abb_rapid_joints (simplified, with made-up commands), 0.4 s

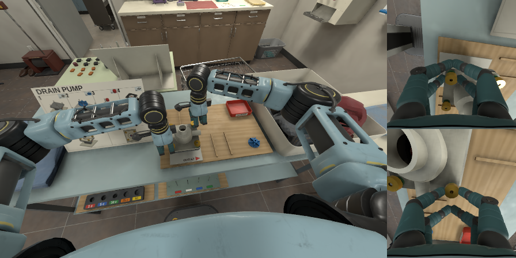R joints 81 29 -86 92 82 -90 55, 488 -84 119, 0 0 -100, 99 13 0, 19, tips 19 -17 130, 19 18 131, -19 4 125, -19 -6 126. L joints 79 32 -87 116 80 -92 -89, 381 58 119, 0 0 -100, 99 13 0, 0, tips 19 7 126, 19 -3 124, -19 -18 131, -19 17 131. Torso joints 713. Base. Head -9 54. Camera 126 -11 583, 57 -9 -82, -15 -99 0
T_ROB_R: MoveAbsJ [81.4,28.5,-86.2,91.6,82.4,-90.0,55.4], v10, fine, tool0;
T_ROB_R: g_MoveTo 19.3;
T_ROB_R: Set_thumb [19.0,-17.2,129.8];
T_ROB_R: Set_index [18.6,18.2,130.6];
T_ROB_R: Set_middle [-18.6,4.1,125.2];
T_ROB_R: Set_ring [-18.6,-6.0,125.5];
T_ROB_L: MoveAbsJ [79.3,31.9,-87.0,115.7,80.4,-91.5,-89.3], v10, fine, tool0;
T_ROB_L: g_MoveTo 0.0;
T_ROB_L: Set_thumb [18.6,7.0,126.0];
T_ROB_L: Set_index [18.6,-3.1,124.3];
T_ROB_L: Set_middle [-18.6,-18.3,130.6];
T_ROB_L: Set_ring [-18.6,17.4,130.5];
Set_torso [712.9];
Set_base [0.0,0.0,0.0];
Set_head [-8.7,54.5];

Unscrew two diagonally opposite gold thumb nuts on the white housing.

T_ROB_R: MoveAbsJ [82.5,24.5,-87.2,85.8,83.1,-89.3,-8.4], v60, fine, tool0;
T_ROB_R: g_MoveTo 4.5;
T_ROB_R: Set_thumb [19.0,7.6,118.1];
T_ROB_R: Set_index [18.6,-19.7,108.6];
T_ROB_R: Set_middle [-18.6,-17.7,111.4];
T_ROB_R: Set_ring [-18.6,16.9,111.6];
T_ROB_L: MoveAbsJ [76.4,29.5,-84.7,117.1,78.6,-94.3,-24.0], v50, fine, tool0;
T_ROB_L: Set_thumb [18.6,-5.0,118.9];
T_ROB_L: Set_index [18.6,14.4,112.8];
T_ROB_L: Set_middle [-18.6,17.1,109.9];
T_ROB_L: Set_ring [-18.6,-16.9,109.9];
